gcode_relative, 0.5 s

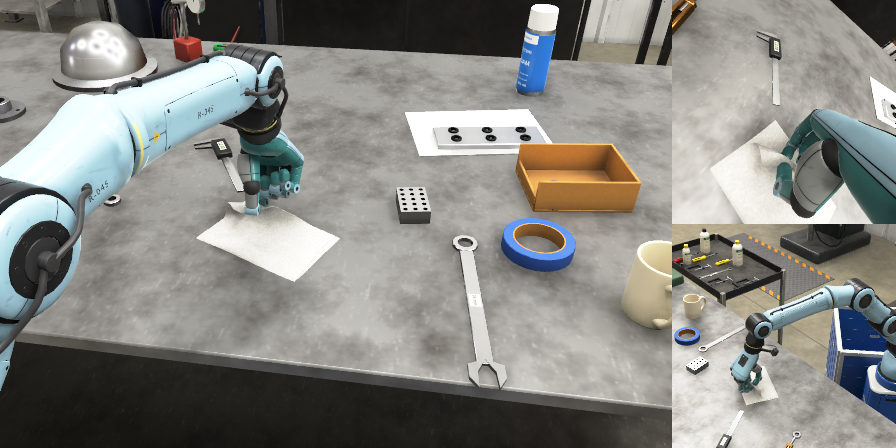R 696 -669 920, -23 25 -94, 64 -69 -34, 0, tips 20 44 126, 22 65 128, 8 52 79, -12 50 70, -26 48 63. Camera -60 -275 1500, 66 -48 -58, -59 -81 0

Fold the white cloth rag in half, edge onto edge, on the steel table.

G91 G1 X14.1 Y-6.7 Z-1.0 A-3.7 B-3.2 C0.0 S25.4
M100 (thumb) -0.3 -8.4 0.7
M100 (index) -1.1 8.5 0.3
M100 (middle) 0.0 -1.2 6.5
M100 (ring) 0.2 -0.6 4.5
M100 (little) 0.4 -0.8 4.2
